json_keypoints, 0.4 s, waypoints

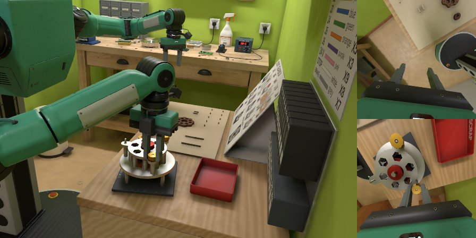R 588 -259 116, 0 -1 -100, 98 -18 1, 23. L 470 428 184, 0 0 -100, -70 -71 0, 60. Camera 766 -878 503, -17 90 -41, 98 21 6
{"right": {"points": [587.5, -257.7, 235.8, 566.5, -255.4, 115.7, 609.1, -263.4, 115.9]}, "left": {"points": [470.5, 428.3, 303.9, 441.9, 400.0, 183.9, 498.5, 457.0, 183.9]}}

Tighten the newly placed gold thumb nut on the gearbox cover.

{"right": {"points": [587.7, -256.8, 236.2, 559.8, -253.4, 116.1, 616.2, -263.7, 116.3]}, "left": {"points": [470.1, 428.6, 303.8, 441.6, 400.5, 183.7, 498.5, 457.4, 183.8]}}
